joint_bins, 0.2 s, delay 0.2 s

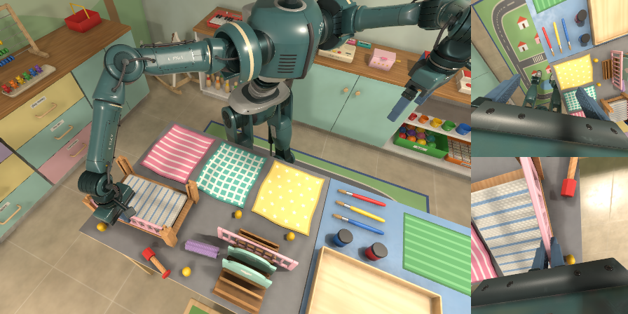R joints 26 105 -77 71 -48 50 -85, 197 -707 98, 6 4 -100, 59 -81 0, 7. L joints 115 15 -88 74 -69 104 -118, 478 45 429, 0 0 -100, 0 -100 0, 110. Torso joints 455. Base. Camera 620 -605 846, -48 35 -81, 55 84 4

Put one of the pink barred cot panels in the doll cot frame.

128 126 127 126 128 127 128 0 128 128 128 128 128 128 128 255 128 128 128 128
